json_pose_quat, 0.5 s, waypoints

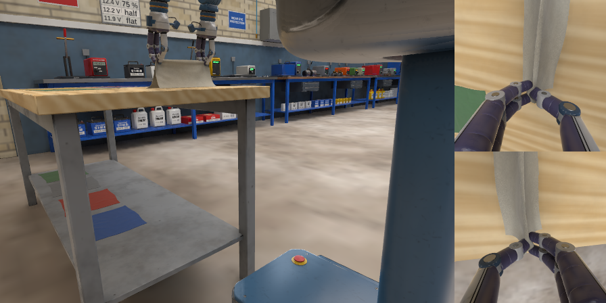R 720 -115 897, 19 0 -98, 98 6 19, 0, tips 0 -8 145, 12 4 147, -12 3 146. L 710 92 900, 19 1 -98, -98 -6 -19, 0, tips 0 8 146, 12 -4 147, -12 -3 147. Camera -228 575 819, 74 -62 -24, -65 -76 -2
{"right": {"position": [0.720, -0.115, 0.897], "rotation": [0.070, 0.684, 0.723, 0.066], "gripper": 0.000, "thumb": [0.000, -0.008, 0.145], "index": [0.012, 0.004, 0.147], "middle": [-0.012, 0.003, 0.146]}, "left": {"position": [0.710, 0.092, 0.900], "rotation": [0.069, -0.725, 0.682, -0.069], "gripper": 0.000, "thumb": [0.000, 0.008, 0.146], "index": [0.012, -0.004, 0.147], "middle": [-0.012, -0.003, 0.147]}}

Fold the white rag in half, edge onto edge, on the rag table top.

{"right": {"position": [0.785, -0.107, 0.935], "rotation": [0.186, 0.683, 0.684, 0.179], "thumb": [0.000, 0.015, 0.131], "index": [0.012, -0.015, 0.136], "middle": [-0.012, -0.014, 0.137]}, "left": {"position": [0.787, 0.101, 0.938], "rotation": [0.183, -0.683, 0.682, -0.187], "thumb": [0.000, -0.017, 0.131], "index": [0.012, 0.017, 0.135], "middle": [-0.012, 0.014, 0.136]}}
